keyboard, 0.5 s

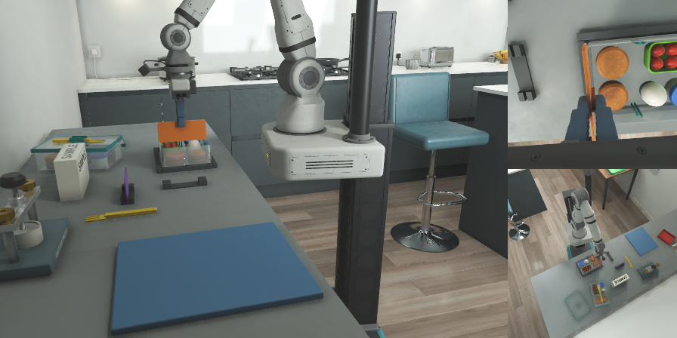R -204 247 1159, 0 100 0, -25 0 97, 7. Base. Camera 383, -1 32 95, 100 2 0

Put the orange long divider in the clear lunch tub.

> a11 f2 w66 x2
